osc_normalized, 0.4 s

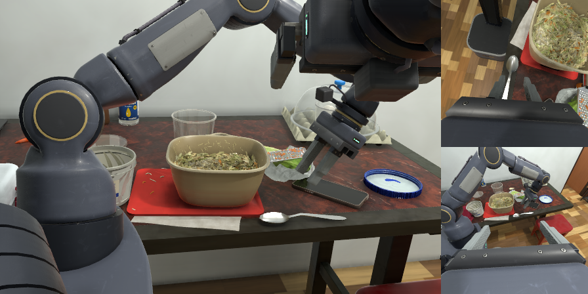R 355 -66 1126, 18 85 -50, 98 -20 2, 110. L 503 291 854, -52 -2 -85, -10 99 4, 40. Camera 165 -422 1201, 20 91 -36, 98 -19 5

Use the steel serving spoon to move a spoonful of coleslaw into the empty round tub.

[0.000, 0.000, 0.000, 0.000, 0.000, 0.000, -1.00, 0.036, -0.061, -0.098, -0.070, 0.087, -0.170, 0.26]
